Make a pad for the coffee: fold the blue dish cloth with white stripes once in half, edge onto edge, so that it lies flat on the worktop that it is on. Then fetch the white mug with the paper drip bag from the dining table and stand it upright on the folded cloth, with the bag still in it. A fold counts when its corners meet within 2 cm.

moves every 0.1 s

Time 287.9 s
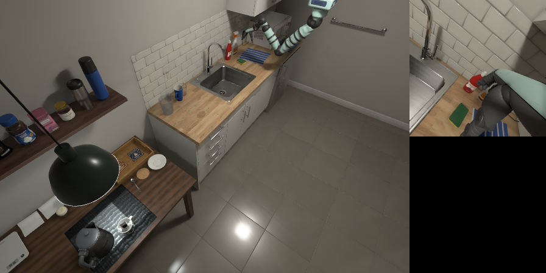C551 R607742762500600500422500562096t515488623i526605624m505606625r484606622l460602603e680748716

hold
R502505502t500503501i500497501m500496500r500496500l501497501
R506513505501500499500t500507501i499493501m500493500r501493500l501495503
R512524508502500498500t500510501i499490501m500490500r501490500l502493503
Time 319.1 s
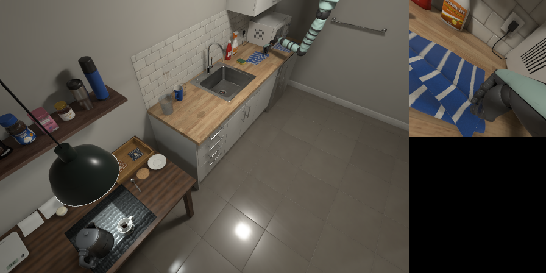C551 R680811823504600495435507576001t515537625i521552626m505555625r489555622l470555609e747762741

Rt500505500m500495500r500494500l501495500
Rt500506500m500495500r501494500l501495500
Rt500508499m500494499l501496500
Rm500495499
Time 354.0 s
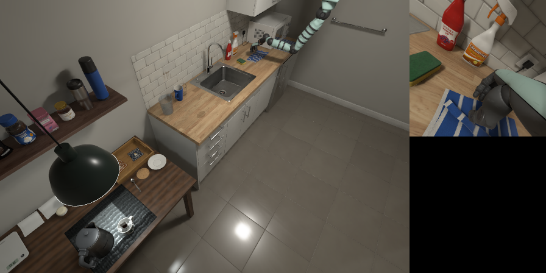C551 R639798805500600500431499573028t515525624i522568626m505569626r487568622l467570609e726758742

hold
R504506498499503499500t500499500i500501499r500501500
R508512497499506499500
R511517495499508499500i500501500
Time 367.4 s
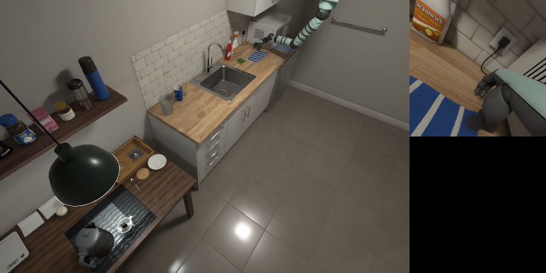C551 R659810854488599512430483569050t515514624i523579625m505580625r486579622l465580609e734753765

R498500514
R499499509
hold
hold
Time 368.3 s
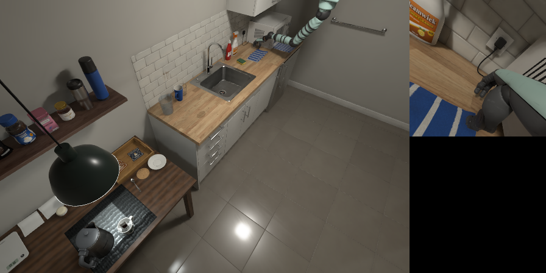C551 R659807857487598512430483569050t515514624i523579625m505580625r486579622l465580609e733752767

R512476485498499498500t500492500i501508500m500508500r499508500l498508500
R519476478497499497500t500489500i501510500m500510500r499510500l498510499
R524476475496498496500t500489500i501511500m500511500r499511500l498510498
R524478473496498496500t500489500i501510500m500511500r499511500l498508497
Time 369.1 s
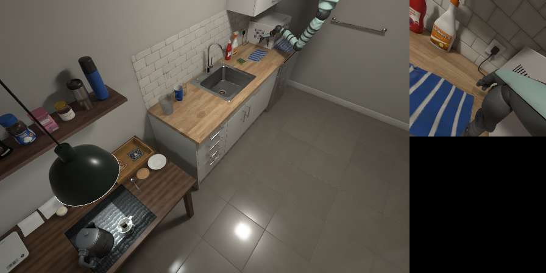C551 R675789840496600504427494568096t515489623i526604625m505605625r484603622l461601604e743758759

Rm500502500
hold
hold
R491504497501499500500t500506501i500499500m500498500r500498500
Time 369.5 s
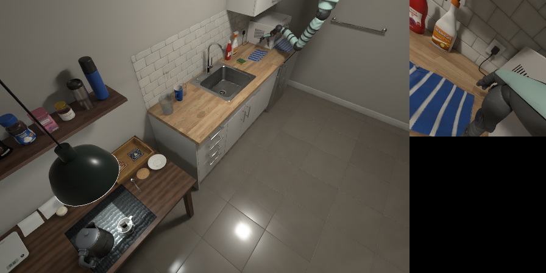C551 R675788839496600503427495568096t515488623i526604625m505606625r484607622l460602603e743757759

R481509494501498501500t500509501i500495500m500495500r500495500l501497502
R471513489501498502500t500511501i499493500m500492500r501492500l501494503
R465515488503497503500t500511500i499491499m500490500r501490500l502492504
R461518484503497503500t500511500i499491500m500489500r501489500l502493503
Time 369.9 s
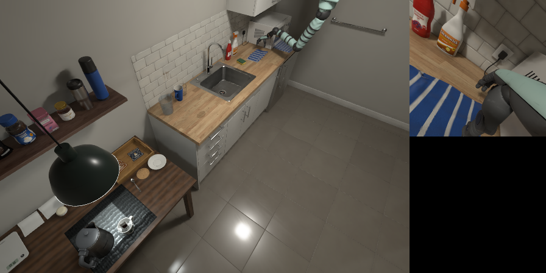C551 R666792836494600505425492566085t515498624i525596626m505600625r484600622l461597606e739758755

R460519485503497503500t500505500i499490500m500489500r501489500l501494503
R459519485503496503500t500505500i499495500m500490500r501490500l502493502
R461518486503497503500i500496500m500495500r500496500l502492501
R466517487503498503500t500504500i500499500m500501500r500497500l501497500
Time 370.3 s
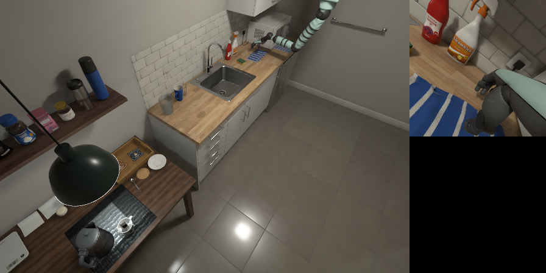C551 R648801829489599508422486561064t515507624i524586625m505587625r486586622l464587610e733758752

R473515488502498503500t500508500i500497500m500500499l500499499
R481515488t500501500i500499500m500499500
R486515488t500504500i500497500m500497500
R487511487t500497500i500499500
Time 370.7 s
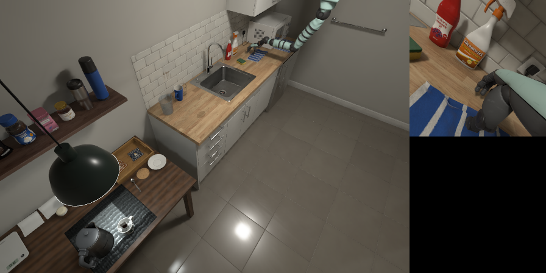C551 R636809823486598510421483559058t515512624i524584625m505586625r486585622l464585609e730757751

R487505487i500501500
R487502486i500501500
R487501486
R486500487t500499500
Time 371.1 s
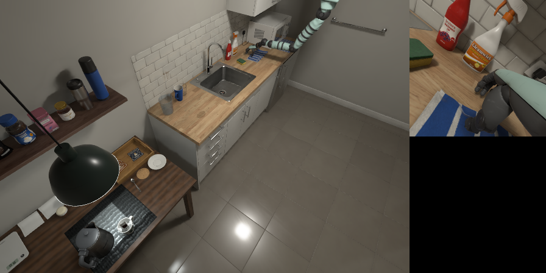C551 R630810817486598510421483559059t515510624i524584626m505585625r486585622l464585609e727757749

R486499487
R486499488
R487500489
R487500490
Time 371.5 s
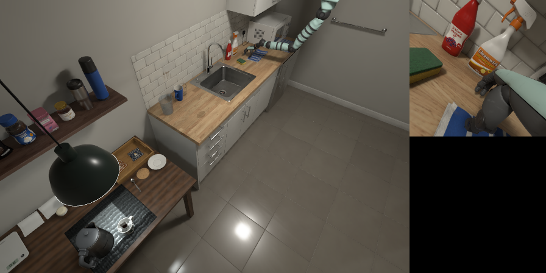C551 R624810811486598510421483559060t515510624i524584626m505585625r486585622l464585609e724756748

R486500490
R486500490
R487498491
R491490493
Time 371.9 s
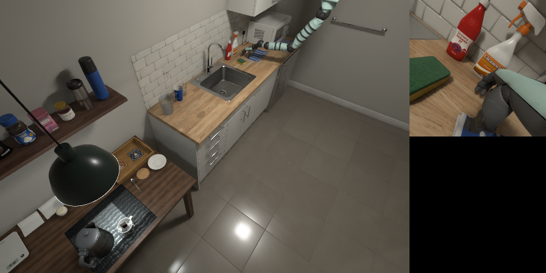C551 R618810807486598510421482559060t515510624i524584626m505585625r486585622l464585609e720754747

R496481496t500498500i500502500m500502500r500501500l500501500
R509476500499500499500t500494500i500505500m500505500r500505500l499504500
R524476504498501497500t500491500i501508500m500508500r499508500l499506499
R536478507497501496500t500489500i501510500m500510500r499510500l498507498
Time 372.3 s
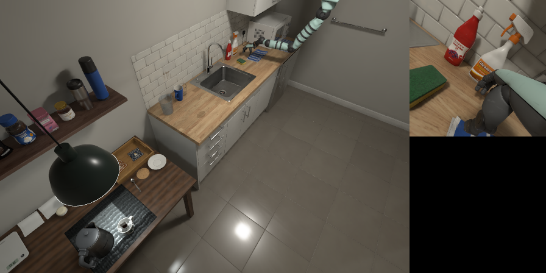C551 R622800807488599509421485560069t515504624i524589626m505589625r485589622l463589609e722756746

R542478508497501496500t500489500i501510500m500511500r499511499l498508497
R544479508497501496500t500489499i501511499m500511500r499510499l498508496
R541481507497501496500t500491499m500510500r499508500l498508496
R532486506497501496500r499506500
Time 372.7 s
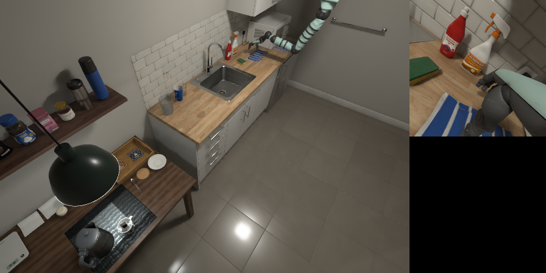C551 R641791810493600505421492561096t515490624i526602625m505603625r484602622l461597606e732759745

R521490505498501497500i500503500r500504500
R510495503
Ri500502500
R500500500
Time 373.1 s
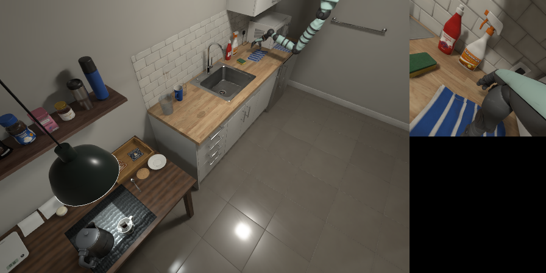C551 R647788811496600503422495562096t515488623i526606624m505606625r484606622l461600604e734760745

hold
R499500500500501500500t500506502i500499501m500499500r500498500l500498501
R498501500500504500500t500509501i500496501m500495500r501494500l501495502
R498503500500507500500t500508501i499493501m500492500r501491500
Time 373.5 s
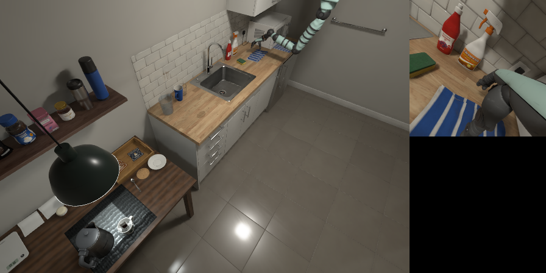C551 R646788811496600503423495563096t515491624i526604625m505605625r484605622l461599605e734759745

R497506501499510500500i499494500m500490500r500495500l501496502
R497507501499512500500t500503500i500496500m500495500r500495500
R497507500500514500500i500496500m500496500r500496500
R496509500500517499500t500505501i500498501m500499500
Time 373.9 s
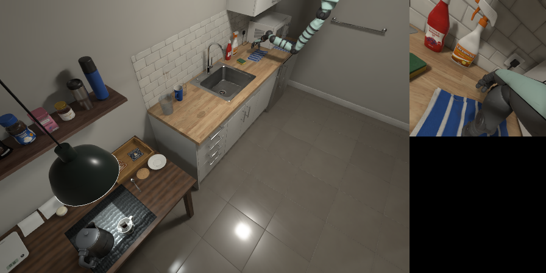C551 R645791811496600503436495577082t515499625i525596626m505596625r485596622l462593608e728758743

R495510501499518499500t500501500i500499500m500499500r500499500l500501500
R496509501499518499500t500501500
R497509500499518499500t500505500i500497500m500498500
R495509500500518499500t500510501i500495501m500497500
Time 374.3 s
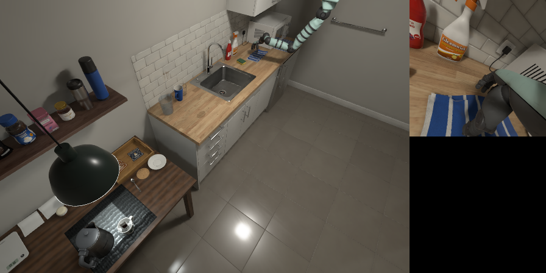C551 R643795811498600502460498592078t515502625i525594626m505594625r485595622l462592608e718754743

R495509501500518499500t500499500i500501500m500499500
R495509501499518499500t500494499i500502499m500501500
R495509501499518499500
R495509501499518500500
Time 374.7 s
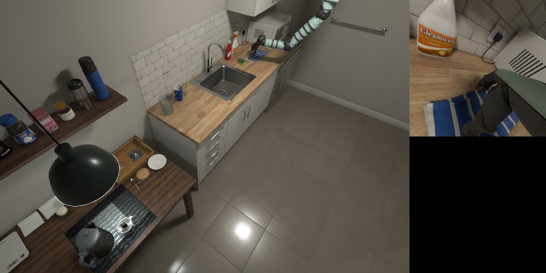C551 R641800812499600501487499599078t515500624i525594625m505594625r485595622l462592608e707748744

R495509501499518500500
R496509501499518499500
R496508500499517499500
R496508500499516500500
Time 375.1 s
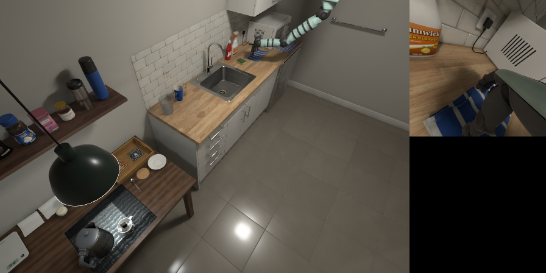C551 R639804812499600500515500599080t515499624i525594625m505594625r485595622l462592608e696739746

R497508501499512500500
R498508501500508499500
R499509500500504499500
R499511499
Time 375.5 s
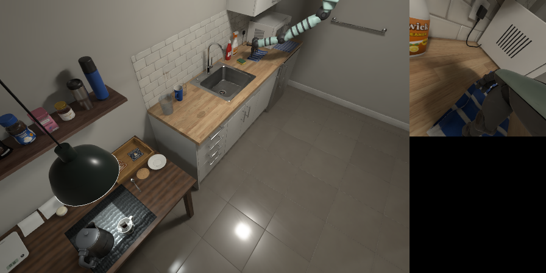C551 R638807812500600499529501596080t515499624i525594625m505594625r485595622l462592608e689733748

R500513500
R500513500
R500509500
hold
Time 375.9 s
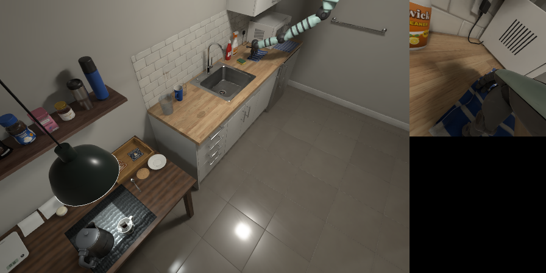C551 R638812812500600499529501596080t515499624i525594625m505594625r485595622l462592608e689732748

Rt500498500i500502500m500503500r500502500l499503499
R500501498
R499501497t500498500m500504500r500502500
Rt500497500i500503500m500505500r500503500l499503499
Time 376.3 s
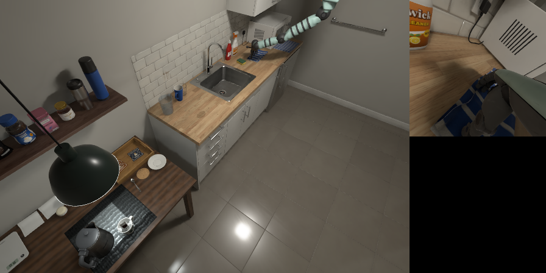C551 R638812811500600499528501596084t515497624i525596625m505597625r485596622l462595607e689732748

R500501498m500504500
R500501499m500504500
R500497500
R500492501
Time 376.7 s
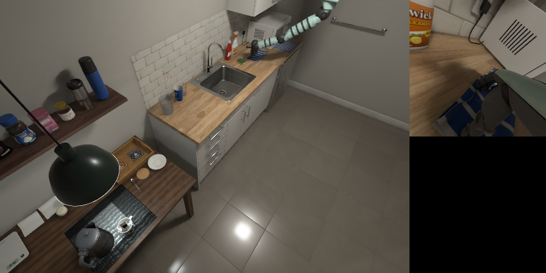C551 R638812811500600499528501596090t515495624i525599625m505601625r485599622l462596606e689732748

R500486500m500499500
R500481500m500498500
R500481500
R500485500m500498500
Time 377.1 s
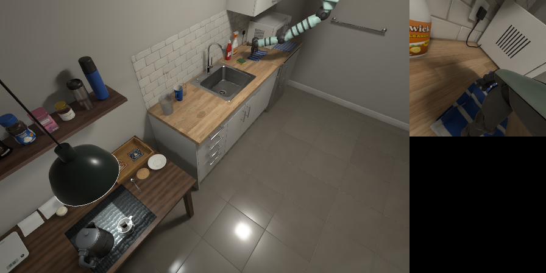C551 R638806811500600499528501596090t515494624i525599625m505600625r485599622l462596606e689733747

R500490500
hold
hold
hold
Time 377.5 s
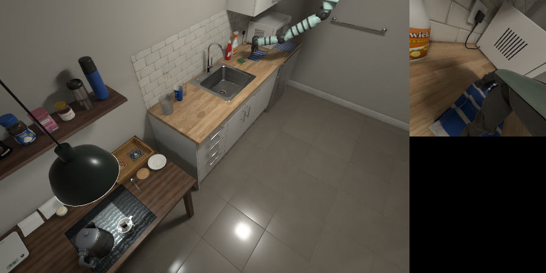C551 R638802811500600499528501596089t515495624i525599625m505599625r485599622l462596606e689732747

R500501500501497500500t500505500i500495500m500496500r500496500l501497501
R501501501502493500500t500508500i499492500m500492500r501493500l501494503
R503502501503489500500t500510500i499490500m500490500r501490500l502492503
R502503501504486501500i499494500m500494500r501490500l501495501
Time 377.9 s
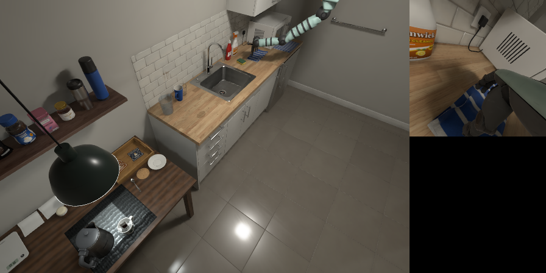C551 R638802812500600502518498598074t515502624i525591625m505591625r485592622l463590609e693737746

R503504501504484501500t500506500i499494500m500495500r500495500l501496501
R503503502505483500500t500501500i500499500m500500501r500496500l501497500
R503502502505483500500t500508500i500496500m500498500
R503503501504483501500t500501500i500498500r500499500l500500499
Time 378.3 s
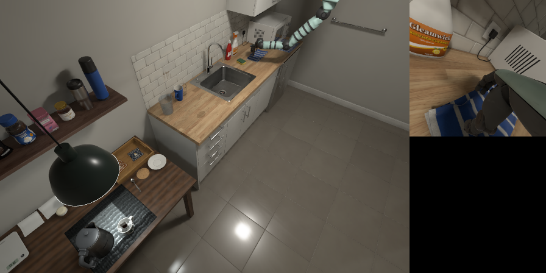C551 R639804812498600508493491599065t515507624i524586625m505588625r486585622l464584610e706748743

R503503501505483501500t500502500m500499500r500499500
R502503501505483501500m500497500
R502503501504485501500
R502504501503487500500l500500501
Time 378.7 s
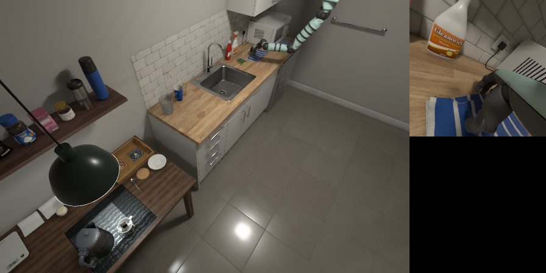C551 R640805813495599514468485594060t515509624i524585625m505585625r486585622l464585609e719755741

R500509501502492500500
R498512504501497501500
R493511506l500499500
R489507509
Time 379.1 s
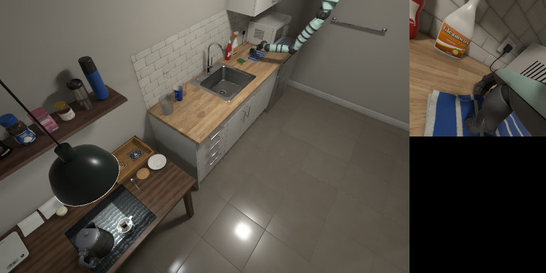C551 R639809815493599516461483591060t515509624i524585625m505584625r486585622l464585610e722756741

R486503510
R486501511
R485500511
R485500511
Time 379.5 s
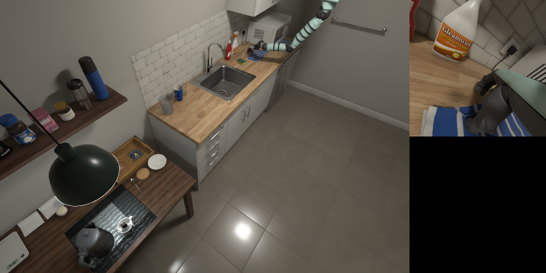C551 R633810819493599516461483591060t515509624i524585625m505584625r486585622l464585610e715752745

R485500510
R487498509
R492490502
R497482494500498500500
